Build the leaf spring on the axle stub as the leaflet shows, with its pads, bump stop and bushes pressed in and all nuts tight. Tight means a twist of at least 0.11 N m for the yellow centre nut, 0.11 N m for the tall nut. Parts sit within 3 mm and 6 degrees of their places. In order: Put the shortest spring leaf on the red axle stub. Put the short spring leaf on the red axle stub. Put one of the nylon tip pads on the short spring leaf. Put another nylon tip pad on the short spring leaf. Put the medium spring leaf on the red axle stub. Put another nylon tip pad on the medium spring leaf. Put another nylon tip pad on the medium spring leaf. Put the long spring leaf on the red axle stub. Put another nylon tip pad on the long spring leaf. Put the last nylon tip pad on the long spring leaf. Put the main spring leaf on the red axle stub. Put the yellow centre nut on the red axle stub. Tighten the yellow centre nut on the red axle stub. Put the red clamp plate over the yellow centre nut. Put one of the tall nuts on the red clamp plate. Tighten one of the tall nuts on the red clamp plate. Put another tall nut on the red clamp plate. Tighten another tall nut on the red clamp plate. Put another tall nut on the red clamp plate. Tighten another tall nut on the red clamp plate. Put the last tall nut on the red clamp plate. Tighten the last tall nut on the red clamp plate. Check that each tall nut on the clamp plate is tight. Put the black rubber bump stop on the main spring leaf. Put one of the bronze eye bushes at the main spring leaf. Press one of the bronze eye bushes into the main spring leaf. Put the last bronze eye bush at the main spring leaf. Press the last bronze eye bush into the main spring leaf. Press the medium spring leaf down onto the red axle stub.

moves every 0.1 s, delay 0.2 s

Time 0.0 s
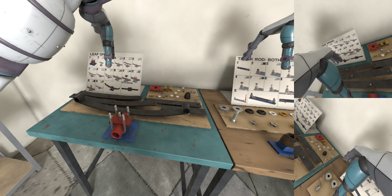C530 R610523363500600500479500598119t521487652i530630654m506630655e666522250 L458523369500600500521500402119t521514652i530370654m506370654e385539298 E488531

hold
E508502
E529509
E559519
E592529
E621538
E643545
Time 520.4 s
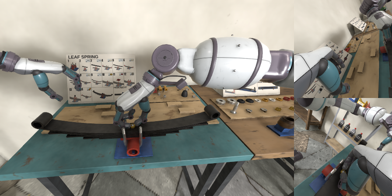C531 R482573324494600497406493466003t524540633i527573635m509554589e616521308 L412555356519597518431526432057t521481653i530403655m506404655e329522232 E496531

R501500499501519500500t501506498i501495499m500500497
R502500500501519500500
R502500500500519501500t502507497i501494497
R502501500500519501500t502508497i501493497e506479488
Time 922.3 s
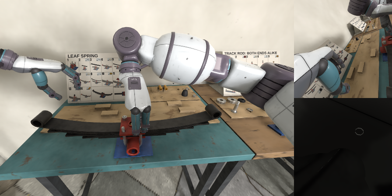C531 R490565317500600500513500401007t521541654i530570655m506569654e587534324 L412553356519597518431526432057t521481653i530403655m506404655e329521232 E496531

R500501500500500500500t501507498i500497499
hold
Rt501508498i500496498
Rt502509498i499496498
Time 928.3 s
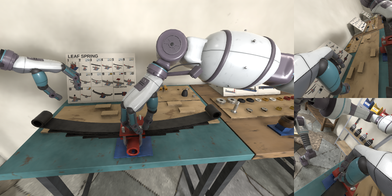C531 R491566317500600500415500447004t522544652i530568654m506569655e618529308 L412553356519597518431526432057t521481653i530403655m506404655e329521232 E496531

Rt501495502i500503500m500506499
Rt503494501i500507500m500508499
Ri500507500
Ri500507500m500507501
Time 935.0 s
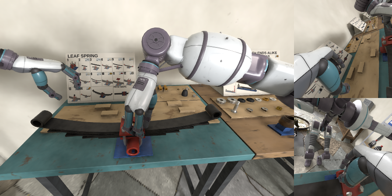C531 R492566316500600500449500414016t521542652i530582655m506575653e607532315 L412553356519597518431526432057t521481653i530403655m506404655e329521232 E496531

Rt496494501m499502501
Rt496500501
Rt498503500
Rt499503500
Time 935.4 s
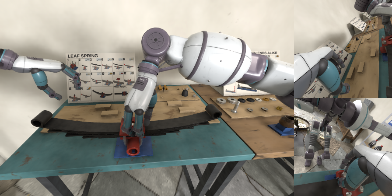C531 R492566316500600500449500414030t518531653i530582655m506581654e607532315 L412553356519597518431526432057t521481653i530403655m506404655e329521232 E496531

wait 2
R500498500
R500495500
R500492500
R500490500
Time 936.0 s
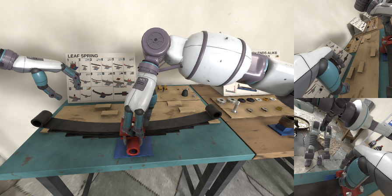C531 R492565316500600500449500414026t517534653i530582655m505581654e607532315 L412553356519597518431526432057t521481653i530403655m506404655e329521232 E496531

R500489500
R499490500
R499494500
R500498500
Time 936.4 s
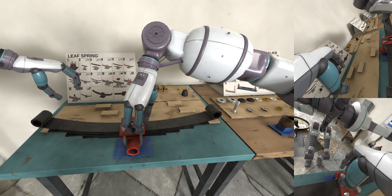C531 R492561316500600500449500414026t517534653i530582655m505581654e606530315 L412553356519597518431526432057t521481653i530403655m506404655e329521232 E496531

hold
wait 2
Rt500495501i499507502m500496498
Rt501481503i497523503m501482483
Rt503466502i494533501m502473460
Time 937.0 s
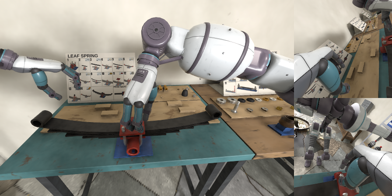C531 R492560316500600500449500414026t517534653i530582655m505581654e606529316 L412553356519597518431526432057t521481653i530403655m506404655e329521232 E496531

Rt504463499i493538496m503478452
Rt504470496m502492463
Ri497513496m501499481
Rm500500493
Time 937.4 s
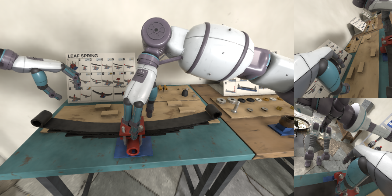C531 R492560316500600500449500414061t519503656i525616657m508554615e606530316 L412553356519597518431526432057t521481653i530403655m506404655e329521232 E496531

Rt500497499m500501495
Ri500501500
Rt500503501i500498501m500501497
Rt500508501i500489502
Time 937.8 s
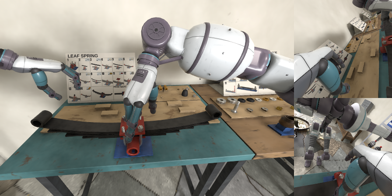C531 R492560316500600500449500414084t522487652i522629653m508553596e606530316 L412553356519597518431526432057t521481653i530403655m506404655e329521232 E496531

R499500500500501500500t500511501
Rt500512501i500491501
R500501501499501500500t500511500i500493500
Rt500511500i500491500
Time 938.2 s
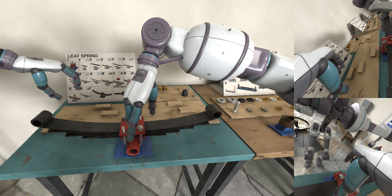C531 R492560316500600500449500414072t522494653i522620655m508554593e606530316 L412553356519597518431526432057t521481653i530403655m506404655e329521232 E496531

R500501501500501500500t500511500i500490500
R499501500500502501500t500509497i500490497e503497498
R499502500499503501500t500510490i500489491
R499502501499503500500t502510485i502490486
